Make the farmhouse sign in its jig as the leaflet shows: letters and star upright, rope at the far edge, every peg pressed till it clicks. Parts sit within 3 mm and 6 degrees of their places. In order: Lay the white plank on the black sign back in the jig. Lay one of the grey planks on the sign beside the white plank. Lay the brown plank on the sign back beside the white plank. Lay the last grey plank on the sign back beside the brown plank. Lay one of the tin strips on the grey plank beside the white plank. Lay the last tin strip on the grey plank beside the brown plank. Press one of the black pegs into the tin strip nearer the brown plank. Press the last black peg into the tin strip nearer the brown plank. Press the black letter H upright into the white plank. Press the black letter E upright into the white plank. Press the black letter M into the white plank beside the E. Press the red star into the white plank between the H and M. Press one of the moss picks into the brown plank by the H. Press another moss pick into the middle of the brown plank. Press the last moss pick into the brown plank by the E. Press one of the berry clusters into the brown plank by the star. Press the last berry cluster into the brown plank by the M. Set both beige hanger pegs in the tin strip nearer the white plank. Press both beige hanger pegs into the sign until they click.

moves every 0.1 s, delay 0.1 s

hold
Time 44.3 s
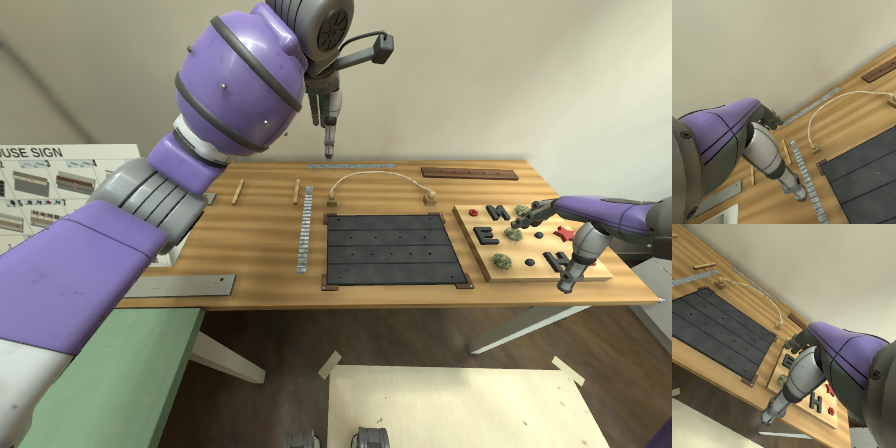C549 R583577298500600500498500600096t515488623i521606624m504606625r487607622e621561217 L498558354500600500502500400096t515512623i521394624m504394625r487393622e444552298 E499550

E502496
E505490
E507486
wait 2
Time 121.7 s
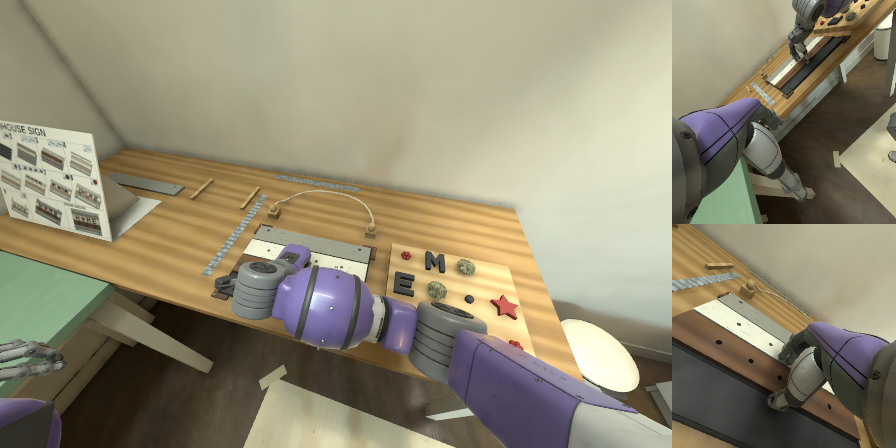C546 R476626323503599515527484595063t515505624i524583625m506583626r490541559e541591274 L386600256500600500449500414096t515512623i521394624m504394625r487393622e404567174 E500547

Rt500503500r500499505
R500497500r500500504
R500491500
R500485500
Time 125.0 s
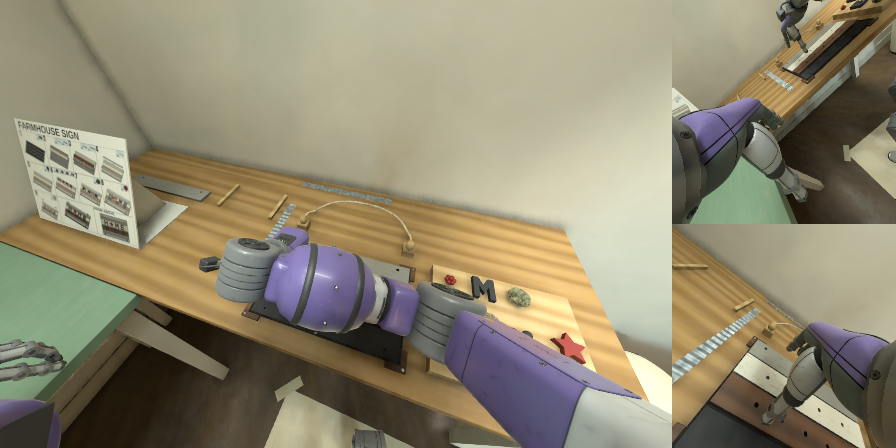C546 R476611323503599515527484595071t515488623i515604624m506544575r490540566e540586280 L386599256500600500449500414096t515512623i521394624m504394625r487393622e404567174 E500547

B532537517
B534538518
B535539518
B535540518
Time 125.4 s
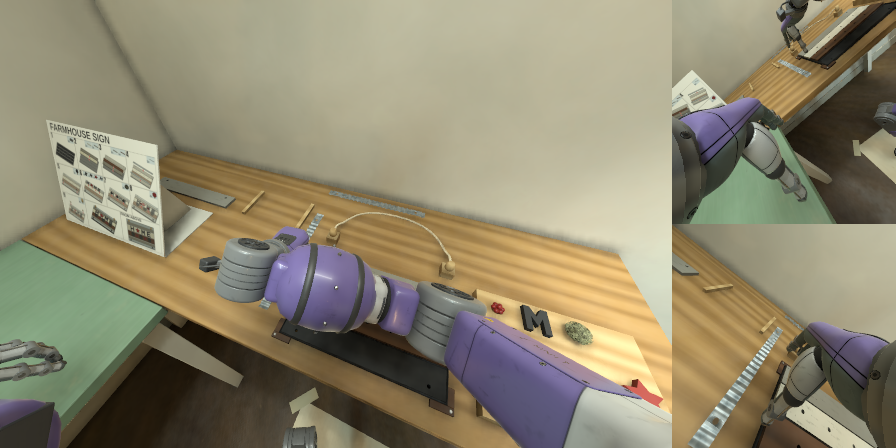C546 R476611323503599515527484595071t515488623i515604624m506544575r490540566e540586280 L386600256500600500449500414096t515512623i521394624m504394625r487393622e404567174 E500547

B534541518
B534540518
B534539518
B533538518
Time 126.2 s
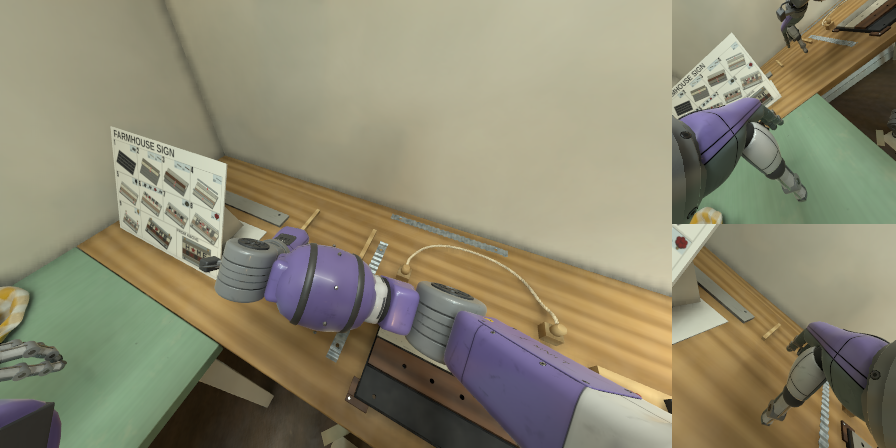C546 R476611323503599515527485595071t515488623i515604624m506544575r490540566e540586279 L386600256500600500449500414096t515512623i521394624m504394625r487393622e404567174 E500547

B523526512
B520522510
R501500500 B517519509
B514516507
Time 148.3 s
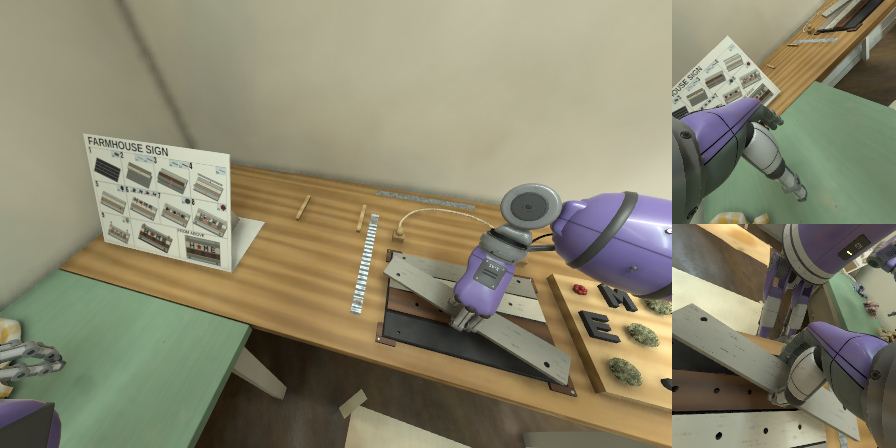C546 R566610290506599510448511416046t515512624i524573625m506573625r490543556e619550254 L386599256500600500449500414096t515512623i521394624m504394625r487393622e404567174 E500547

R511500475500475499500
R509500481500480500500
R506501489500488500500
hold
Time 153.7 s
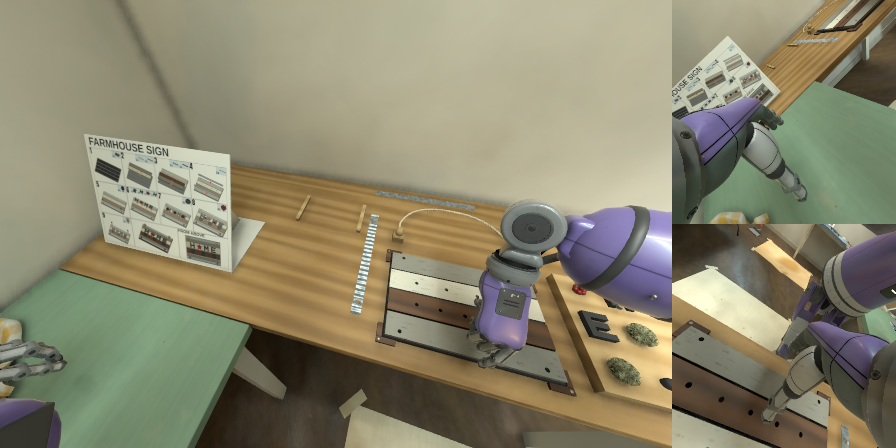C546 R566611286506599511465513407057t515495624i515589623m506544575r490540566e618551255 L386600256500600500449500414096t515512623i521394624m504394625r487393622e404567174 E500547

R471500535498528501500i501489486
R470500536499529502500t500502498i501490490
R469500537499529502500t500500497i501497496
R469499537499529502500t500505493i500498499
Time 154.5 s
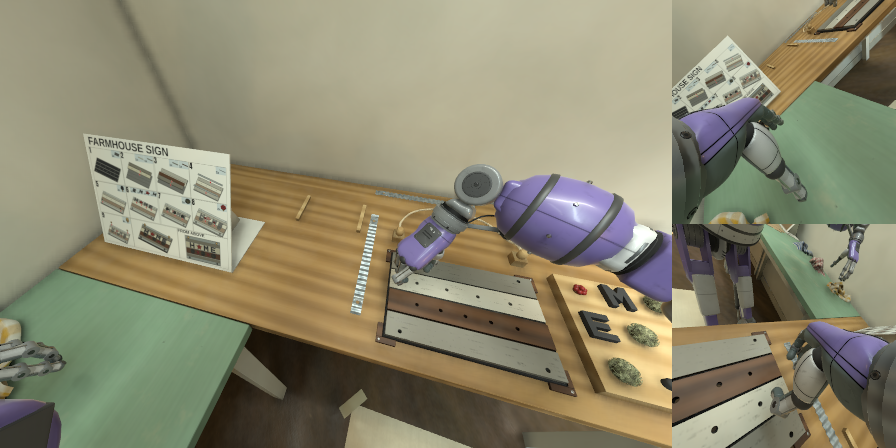C546 R540611316505600500407505465027t516517609i516574607m506544575r490540566e604558272 L386599256500600500449500414096t515512623i521394624m504394625r487393622e404567174 E500547

R470500537501530502500t500500501i500500501
R470501536501529503500t500504497i500497499
R473500532501526503500t501512493i501493498m500500497r500500498
R477500528502523502500t501516493i502487494r500500497
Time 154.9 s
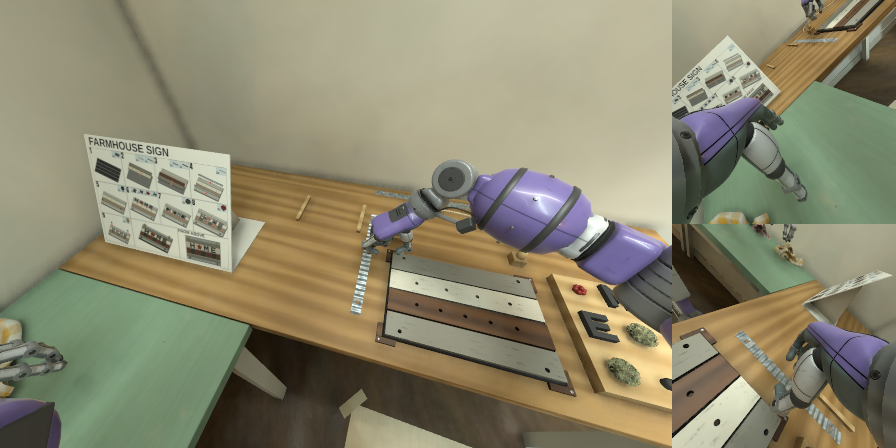C546 R527611331502600498400502507022t516520607i517571607m506544574r490540566e597561278 L386600256500600500449500414096t515512623i521394624m504394625r487393622e404567174 E500547

R485499519502516502500t500498500i499505501m500500501r500500501
R493500508
hold
R500500500t500496501
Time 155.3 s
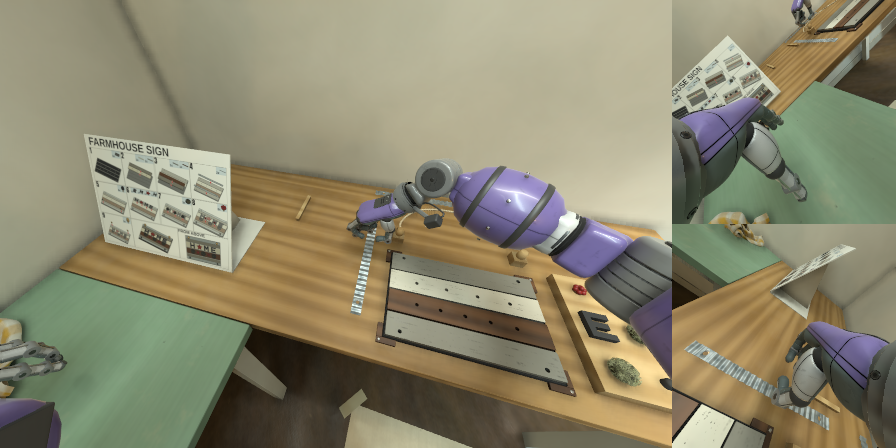C546 R522611338500600499403500525020t516523606i517572607m506544574r490540566e595561280 L386600256500600500449500414096t515512623i521394624m504394625r487393622e404567174 E500547

hold
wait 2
R501500500
hold
hold
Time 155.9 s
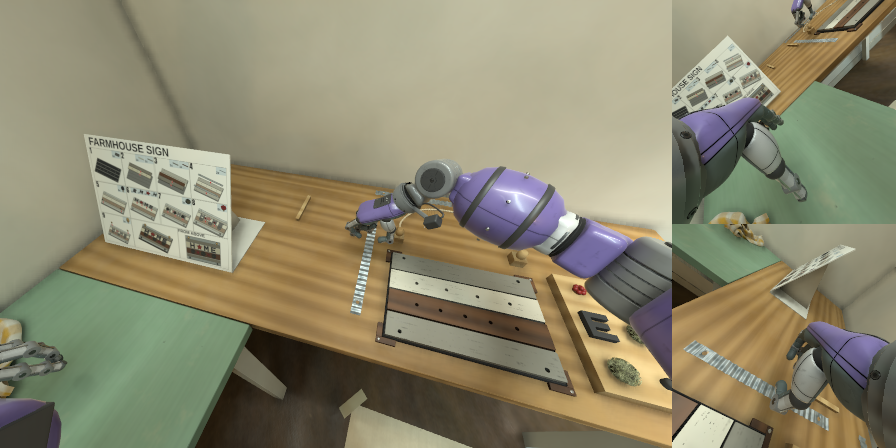C546 R522611338500600500403500525024t517520606i516574607m506544574r490540566e595561279 L386600256500600500449500414096t515512623i521394624m504394625r487393622e404567174 E500547

hold
R500512500
R500524500500501499500
R499531499e496510498
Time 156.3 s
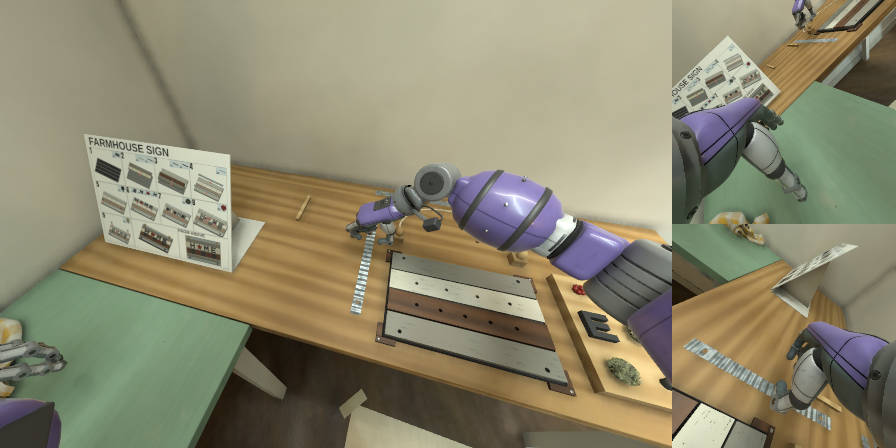C546 R522616338500600500403500526024t517520606i516574607m506544574r490540566e594564279 L386600256500600500449500414096t515512623i521394624m504394625r487393622e404567174 E500547

R499531499e496510498
R499530499e495511498
R499525499
R500519500
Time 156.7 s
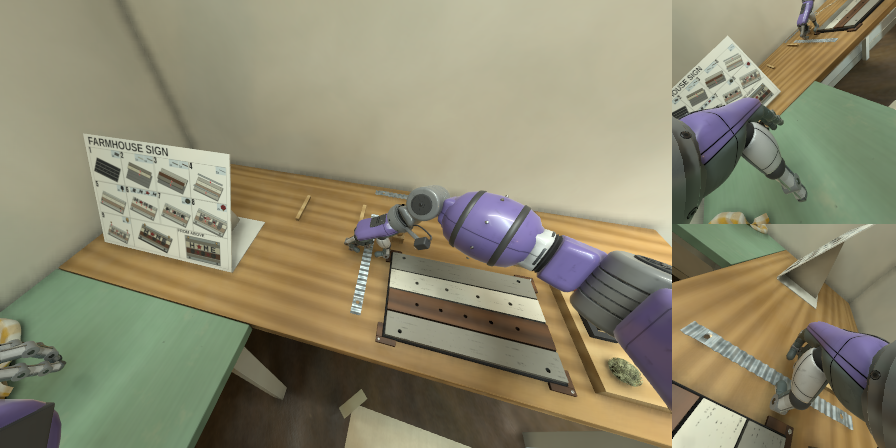C546 R522627337500600500403501526024t517520606i516574607m506544574r490540566e592567278 L386599256500600500449500414096t515512623i521394624m504394625r487393622e404567174 E500547

R501516500
R500512500
R500510500
hold
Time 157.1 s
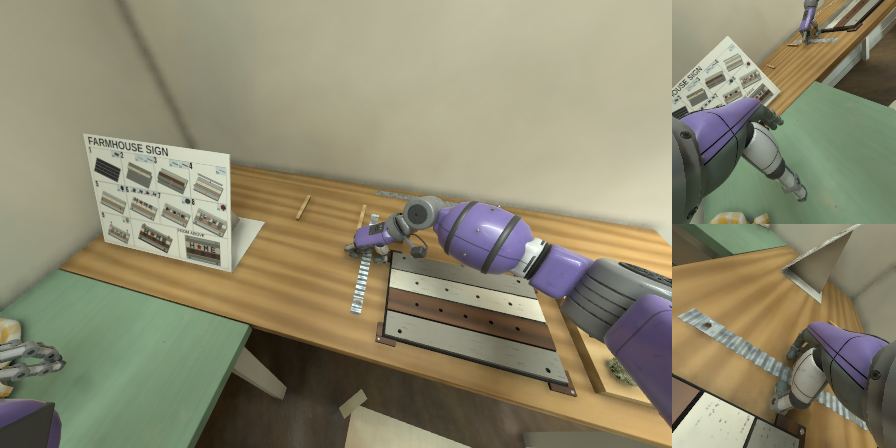C546 R522633337501600500403501526024t517520606i516574607m506544574r490540566e591570278 L386599256500600500449500414096t515512623i521394624m504394625r487393622e404567174 E500547

R500502500
Rt500503500i500498501
Rt500505500i500496501
hold
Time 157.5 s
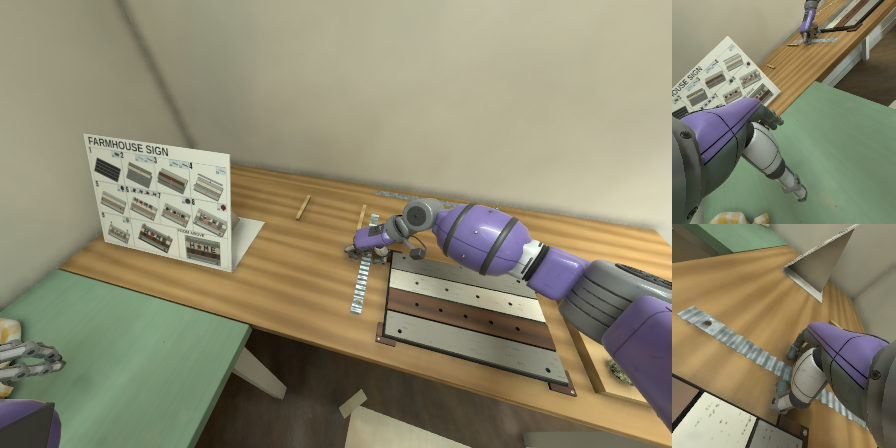C546 R522633337500600500403500526020t517523607i517572607m506544574r490540566e590570278 L386599256500600500449500414096t515512623i521394624m504394625r487393622e404567174 E500547

Ri501495501
Rt501502500i501495500
Ri501495500
Rt500502500i500495500
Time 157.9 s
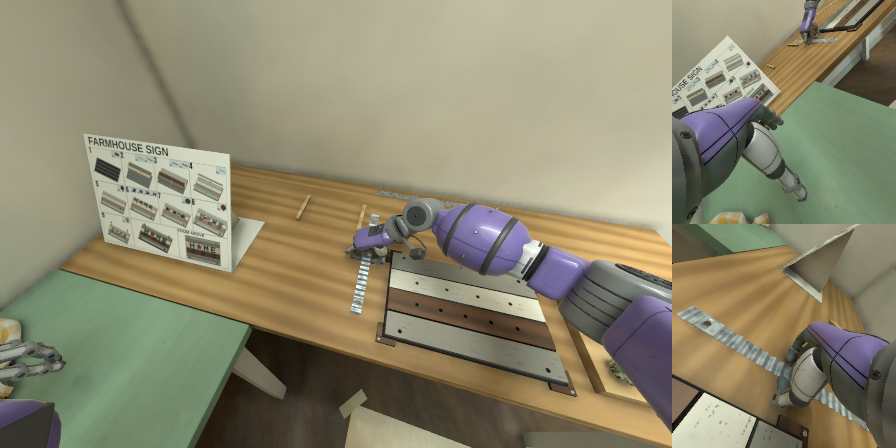C546 R522634337500600500403500526014t517526607i518566607m506544574r490540566e590570278 L386599256500600500449500414096t515512623i521394624m504394625r487393622e404567174 E500547

Rt500503500i500496501
Rt500503500i500496501
Rt500499500i500500501
R501498500t500502498i500497498m500500499r500500499
R501494500t500503498m500500498r500500497
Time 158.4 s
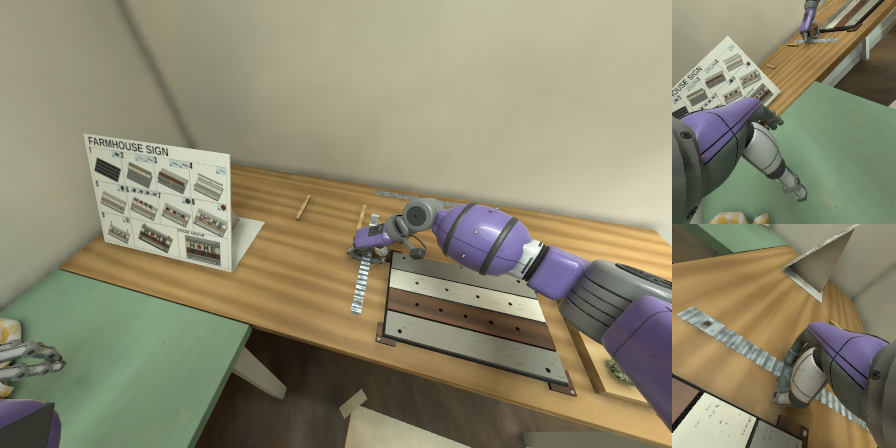C546 R522633337500600500403500526011t517527607i518563608m506544574r490540566e591570278 L386599256500600500449500414096t515512623i521394624m504394625r487393622e404567174 E500547

R500491500t501504499i501496499m500500497
R499490500i501495498m500500497r500500497
R499489500500503500500t500505498i501493498m500500497r500500497
R500485501500507501500t500506497i501493497m500500497
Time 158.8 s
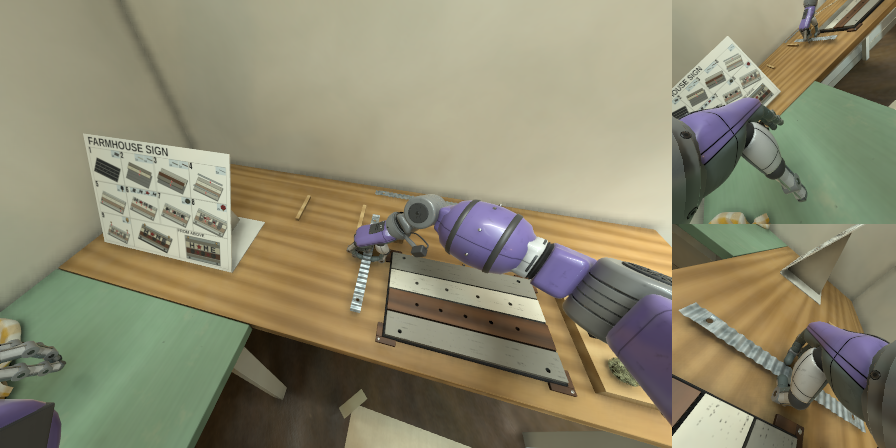C546 R522630337501600500404501526010t518529607i518563608m506544570r490540562e592569278 L386599256500600500449500414096t515512623i521394624m504394625r487393622e404567174 E500547

R500479500500512501500t500507497i501492497m500500497r500501498
R501473500500517500500
R504466499500521500500t500508496i502491495m500500497r500501498
R510463498500524500500
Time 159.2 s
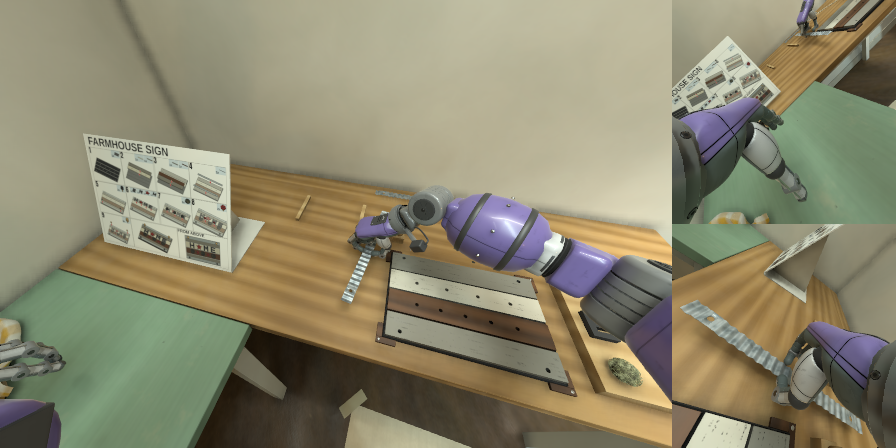C546 R522620337500600500411500546010t518529607i518563608m506544567r490541560e597564276 L386599256500600500449500414096t515512623i521394624m504394625r487393622e404567174 E500547

R523470497500527500500t500509496i502490495m500501498r500501498e522484487
R535481495499529500500
R542492493499528500500t500510495i502489495m500501498r500501498
R544499492500528500500
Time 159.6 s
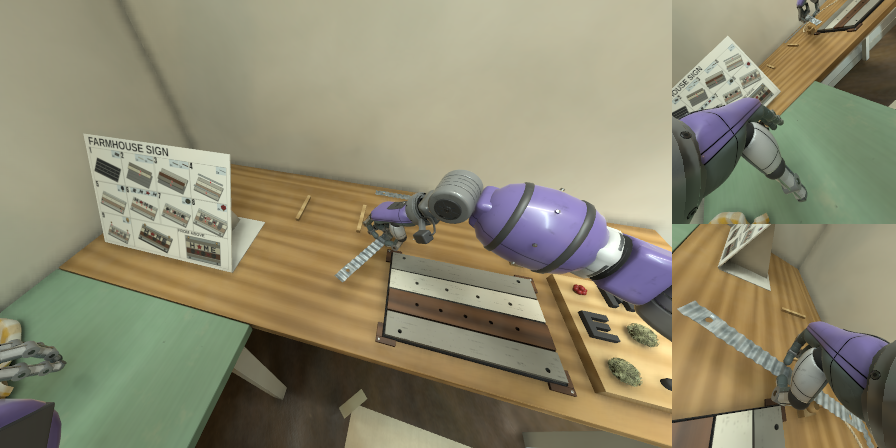C546 R533609335500600500436500577010t518529607i518563608m506545565r490542558e608559268 L386599256500600500449500414096t515512623i521394624m504394625r487393622e404567174 E500547

R545502493500528500500
R546502493500529500500
R546502493500529500500
R546502493500529500500
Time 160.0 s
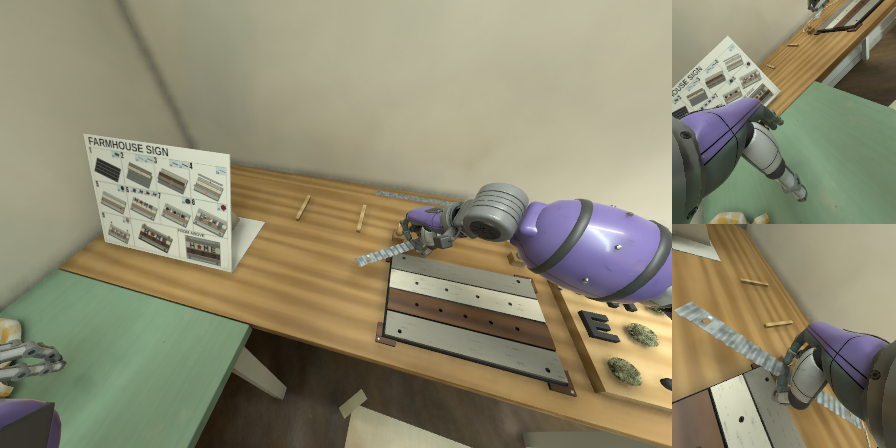C546 R553609332500600500473500596010t518529607i519563609m506545563r490543557e616557256 L386599256500600500449500414096t515512623i521394624m504394625r487393622e404567174 E500547

R545502493499528500500
R543502493499526500500
R536502495500523499500e507491489
R530502495500519499500
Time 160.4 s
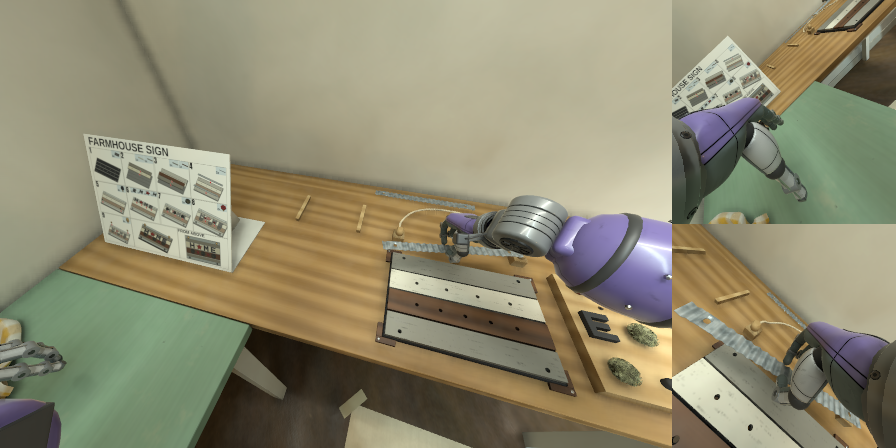C546 R572610329499600499513501599010t518529607i519563609m506545563r490543557e620553249 L386599256500600500449500414096t515512623i521394624m504394625r487393622e404567174 E500547

R517501498500511500500
R506501499
hold
hold
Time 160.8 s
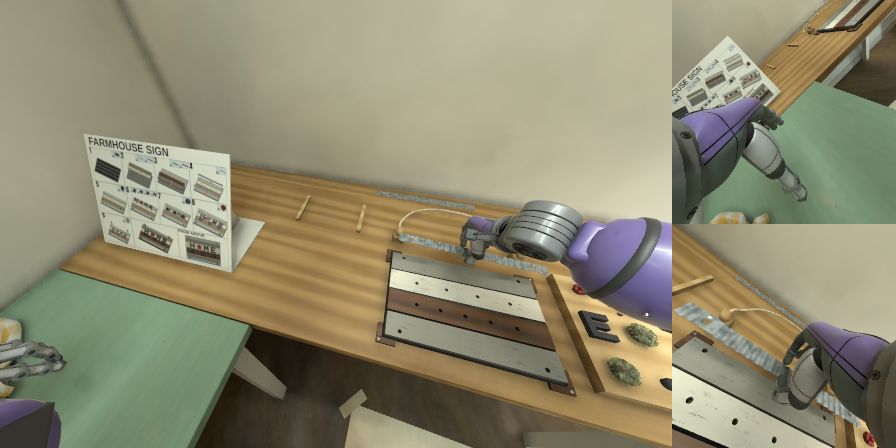C546 R578611328499600500526500597010t518529607i519563609m506545563r490543557e621552247 L386600256500600500449500414096t515512623i521394624m504394625r487393622e404567174 E500547

R500512500
R500524500
R500530501500499499500
R501529501
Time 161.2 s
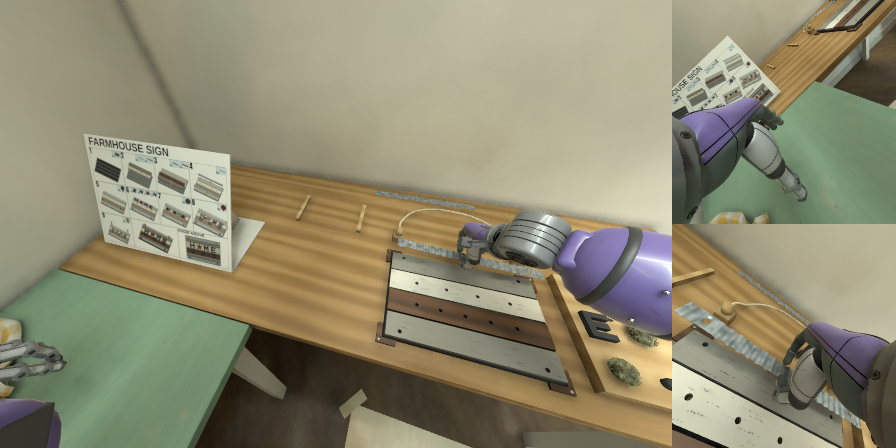C546 R578619329500600500526500597010t518529607i519563609m506545563r490543557e619555248 L386600256500600500449500414096t515512623i521394624m504394625r487393622e404567174 E500547

R501524500
R500517500
R500512500
R500510500
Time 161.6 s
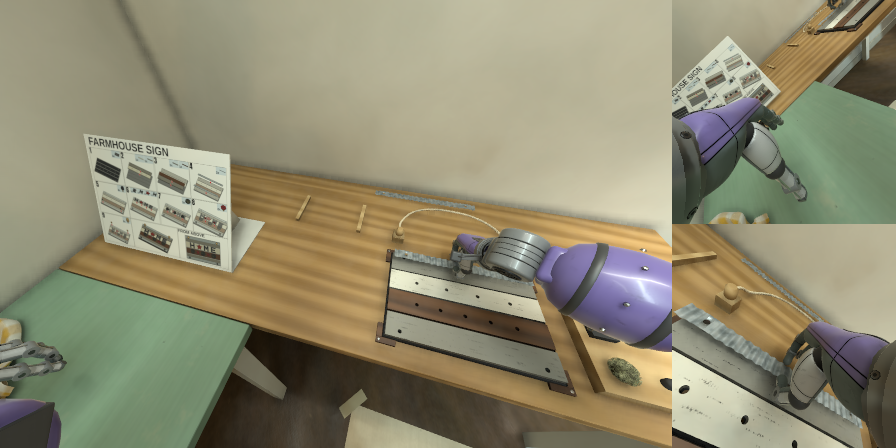C546 R578627329500600500525500597010t518529607i519563609m506545563r490543557e618559248 L386600256500600500449500414096t515512623i521394624m504394625r487393622e404567174 E500547

R500506500
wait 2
R499500500
R499499500
R499498499500501501500
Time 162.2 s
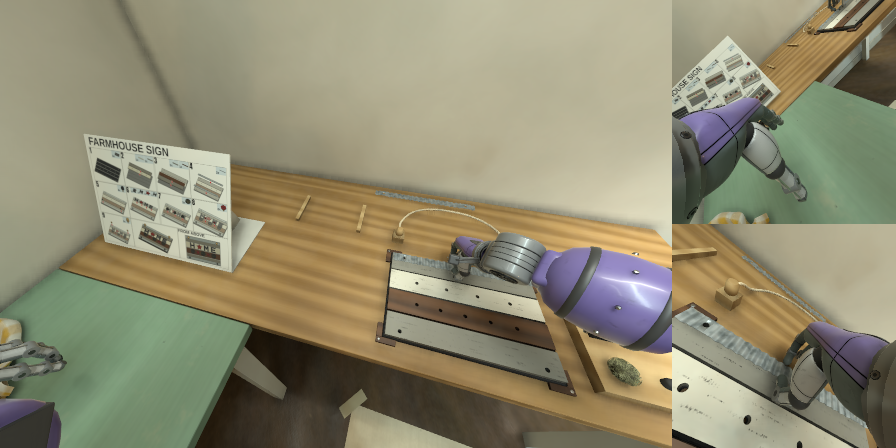C546 R578628329500600500525500597010t518529607i519563609m506545563r490543557e618559248 L386600256500600500449500414096t515512623i521394624m504394625r487393622e404567174 E500547

R499499499500503500500
R499501499500502500500
R499502500
hold
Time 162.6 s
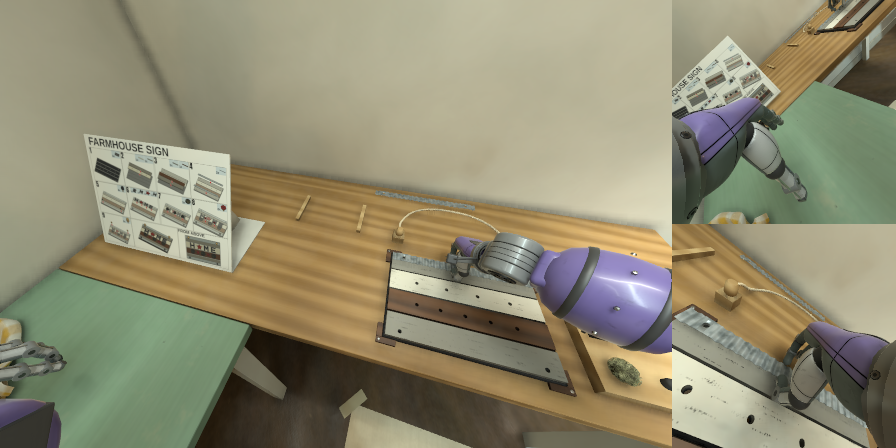C546 R577628328500600500527500596010t518529607i519563609m506545563r490543557e618560248 L386600256500600500449500414096t515512623i521394624m504394625r487393622e404567174 E500547

hold
Rt500505498i500495498
R500501500t500499500i500499500
Ri500501500
Rt500498500i500502500
R500501500t500497500i500503500
Rt500497500i500503500
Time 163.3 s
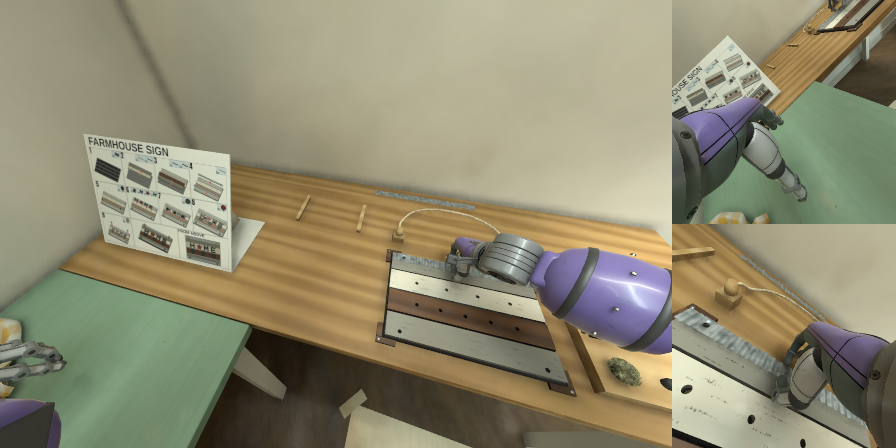C546 R577629328500600500527500596013t518527607i518564609m506545563r490543557e618560248 L386600256500600500449500414096t515512623i521394624m504394625r487393622e404567174 E500547

Rt499494500i499507499m500499505r500498504
Rt499497499m500498507r500498506
Rm500498507r500498506
Ri499501500m500500506r500499505
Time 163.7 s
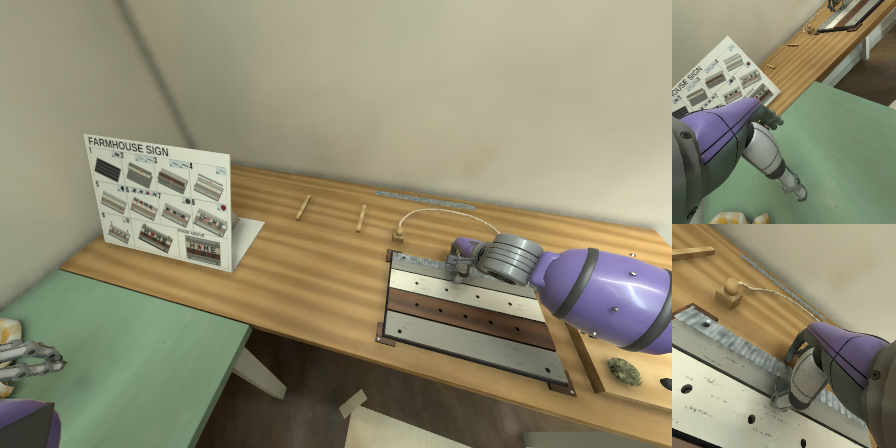C546 R577629328500600500527500596020t517522607i518571608m506543569r490541561e618560248 L386600256500600500449500414096t515512623i521394624m504394625r487393622e404567174 E500547

hold
Rr500500502
R500497500m500500501
R500492500m500500501r500500501
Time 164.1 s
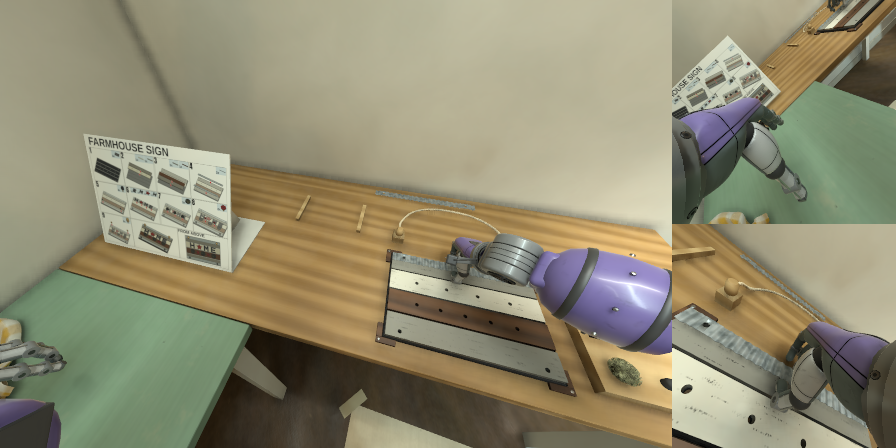C546 R577629328500600500527500596020t517522606i517571608m506544573r490540565e618560248 L386600256500600500449500414096t515512623i521394624m504394625r487393622e404567174 E500547

R500487500
R500484500
R500481500
R500475500e504487501
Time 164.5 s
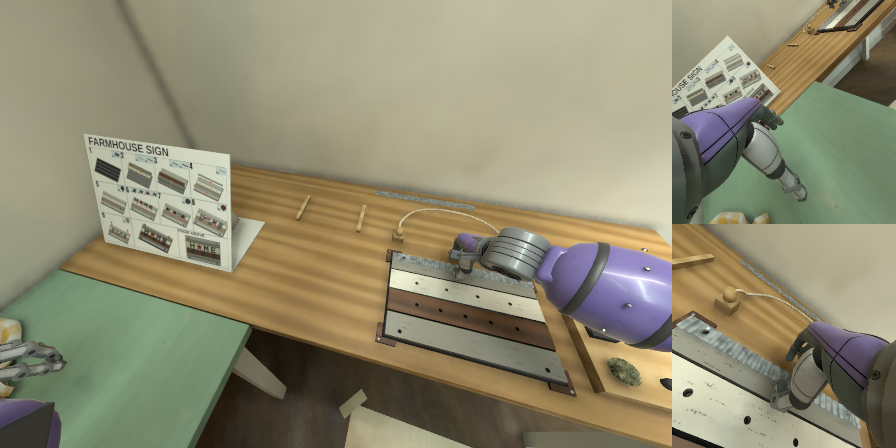C546 R577623328500600500527500596020t517522606i517571608m506543574r490540566e619557248 L386600256500600500449500414096t515512623i521394624m504394625r487393622e404567174 E500547

R500473500
R500474500
R500481500
R500490500
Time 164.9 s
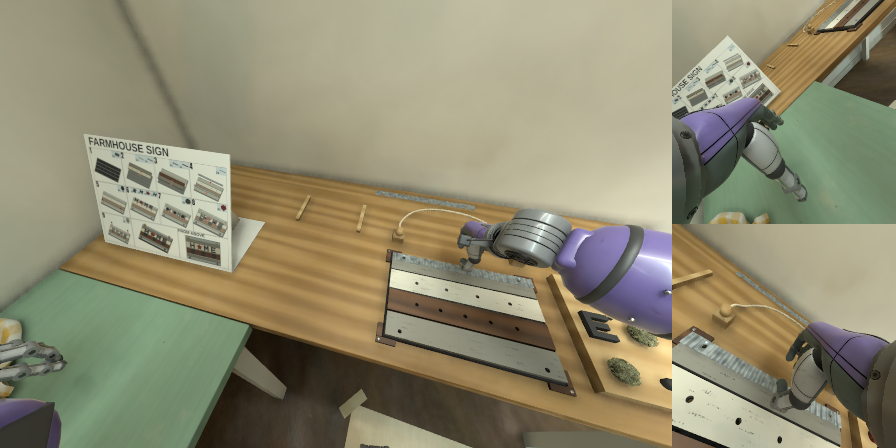C546 R577612328500600500528500596020t517522606i517571608m506543574r490540566e620552248 L386600256500600500449500414096t515512623i521394624m504394625r487393622e404567174 E500547

hold
hold
hold
B504499500
B516495501
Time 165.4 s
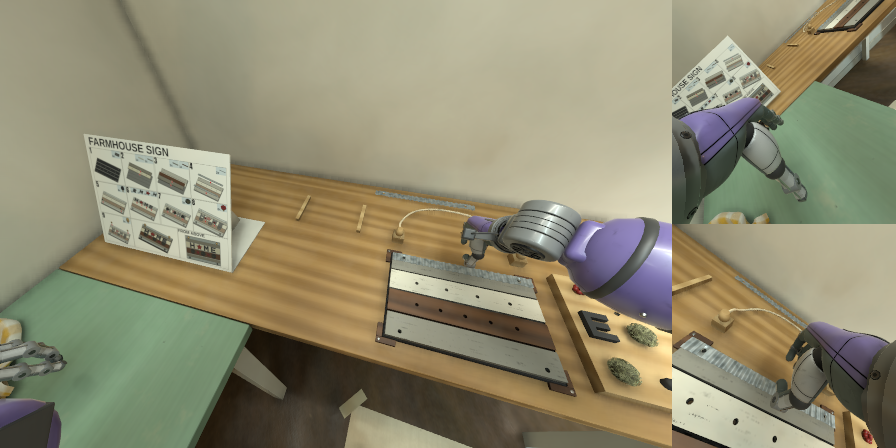C546 R578611328500600500527500596020t517522606i517571608m506543574r490540566e621552248 L386600256500600500449500414096t515512623i521394624m504394625r487393622e404567175 E500547

B531490502
B540487502
B540488501
B530491501
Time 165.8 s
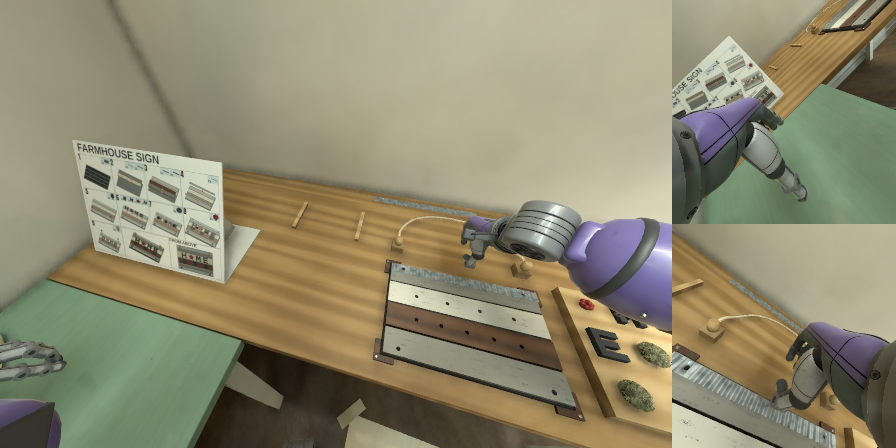C546 R577611328500600500527500596020t517522606i517571608m506543574r490540566e621552249 L386599256500600500449500414096t515512623i521394624m504394625r487393622e404567176 E500547

B513496501
hold
hold
hold
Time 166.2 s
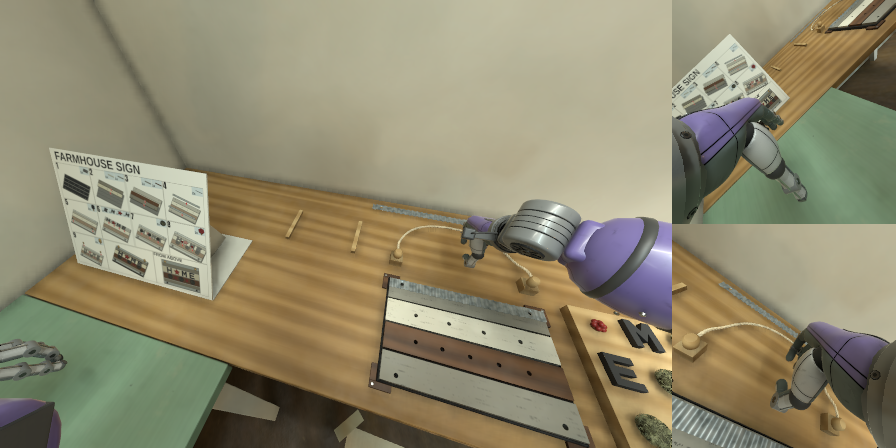C546 R577611328500600500527500596020t517522606i517571608m506543574r490540566e620552248 L386600257500600500449500414096t515512623i521394624m504394625r487393622e404567174 E500547

hold
hold
hold
hold
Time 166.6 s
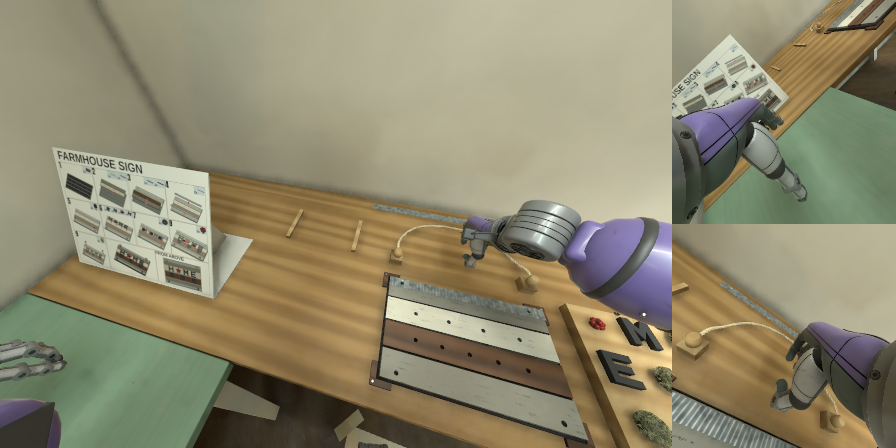C546 R577611328500600500527500596020t517522606i517571608m506543574r490540566e620552248 L386600256500600500449500414096t515512623i521394624m504394625r487393622e404567174 E500547

R500496514t499495500i499505500
R500493529t498489506i498511506
R495495541500500501500t499486512i499515514
R491500549t499486516i499516516
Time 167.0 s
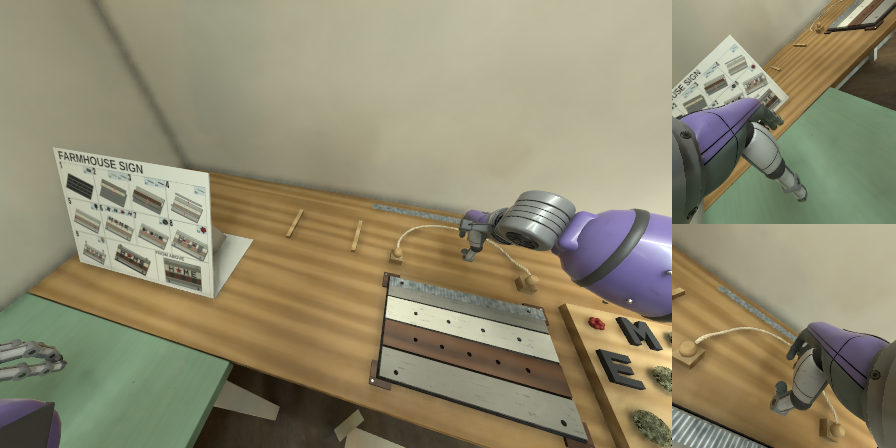C546 R577609336500600500527501596032t515515610i515580612m506543574r490540566e616556255 L386600256500600500449500414096t515512623i521394624m504394625r487393622e404567174 E500547

R488502552t501483512i500515510
R488502553501499499500t501486505i500511503e469510540
R488503553t500492501i500506500e467506540
R489503550t499496500e465503536
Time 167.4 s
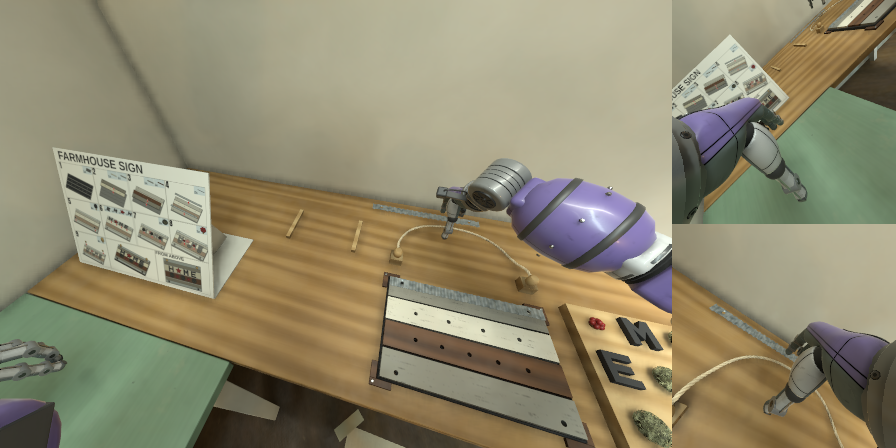C546 R573610358499600499527501596061t516495625i515599625m506543574r490540566e604561272 L386600256500600500449500414096t515512623i521394624m504394625r487393622e404567174 E500547

R489502545e465501532
R492501536e471498525
R495502520501500499500
hold
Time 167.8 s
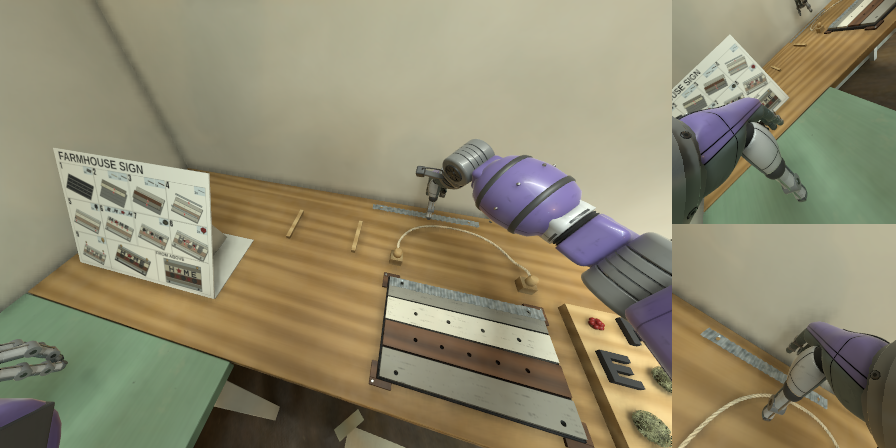C546 R569611375499600499526501596065t515493624i515601625m506543574r490540566e592560283 L386600256500600500449500414096t515512623i521394624m504394625r487393622e404567174 E500547

R500500501
hold
hold
R504511499t500502500i500497500
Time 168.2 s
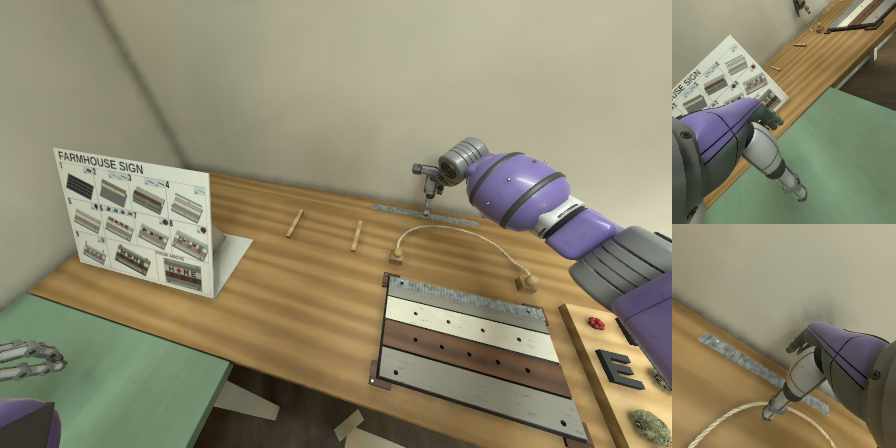C546 R569611376500600500526500596065t515493624i515601625m506543574r490540566e591561283 L386600256500600500449500414096t515512623i521394624m504394625r487393622e404567174 E500547

R507522498t500502501i500496501
R508529498t500508502i500491502m500500498r500501498
R507529499t500501500i500499500m499500500r500501500
R505525499t500506501i500494501m500500499r500500499
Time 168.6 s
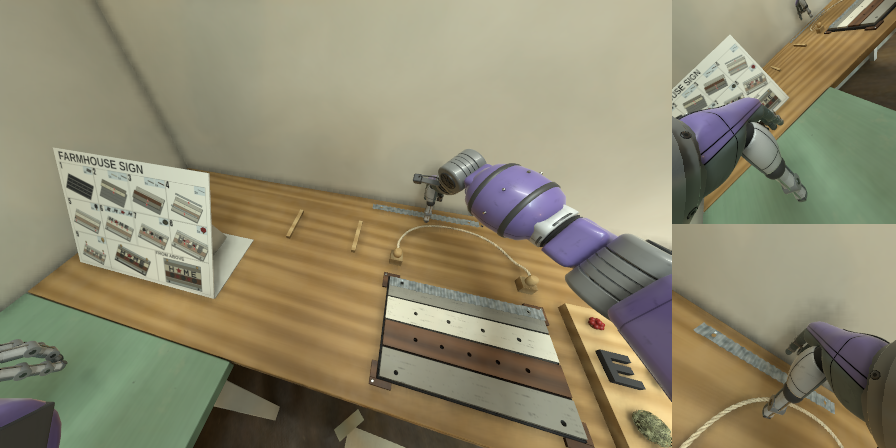C546 R571620376500600500527500596057t515497626i515594627m506544573r490541565e590565281 L386600256500600500449500414096t515512623i521394624m504394625r487393622e404567174 E500547

R503519499t500511501i501489501m500500497r500500497
R501515499t500514501i501485501r500500497
R500512500t500494499i500507499m500500502r500500502
R500507500t500488498i500515498
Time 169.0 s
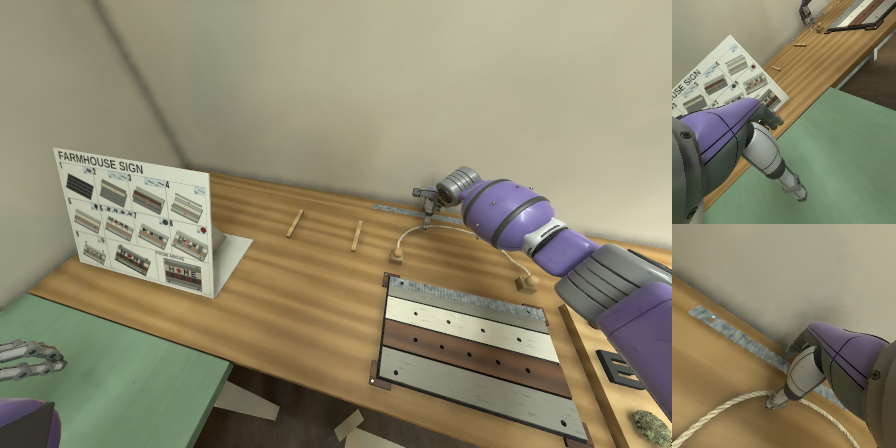C546 R572628375500600500526500596039t515509627i515582628m506544571r490541563e589567281 L386600256500600500449500414096t515512623i521394624m504394625r487393622e404567174 E500547

R500504499i500517497
R499502496i500508498
R498500492i500501500
R498500490
